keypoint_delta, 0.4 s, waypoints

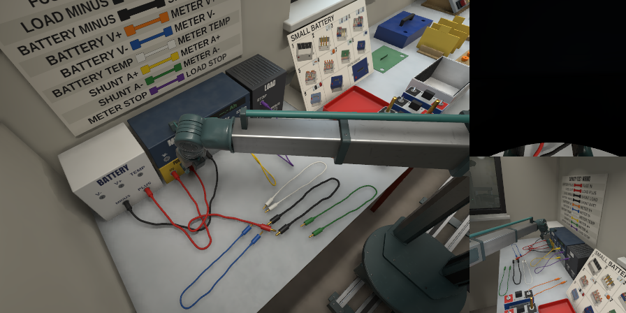R -180 645 461, -22 94 26, 78 1 62, 26. Base. Camera 700, -5 80 60, 100 6 0

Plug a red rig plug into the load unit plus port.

R534465489488499459466499490 B500500500
